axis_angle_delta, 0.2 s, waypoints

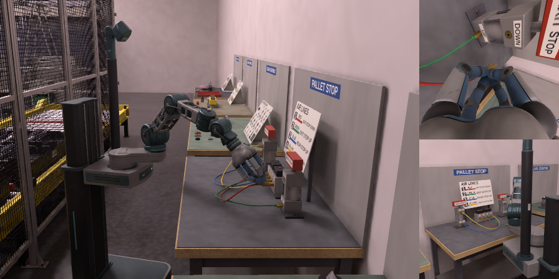R 783 -259 161, 67 -15 -73, 36 -79 50, 7, tips 0 -15 157, 7 0 157, 0 11 158, -9 0 157. Base. Camera 891 -1670 670, -21 95 -24, 97 22 1

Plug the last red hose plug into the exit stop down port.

position: 0.1 2.3 1.6; rotation: 0.11 0.24 0.96 8.3; gripper: 0.0; thumb: 0.0 1.9 -1.1; index: -2.9 0.0 -2.1; middle: 0.0 -3.1 -2.1; ring: 2.9 0.0 -2.1
base: 0.0 0.0 0.0
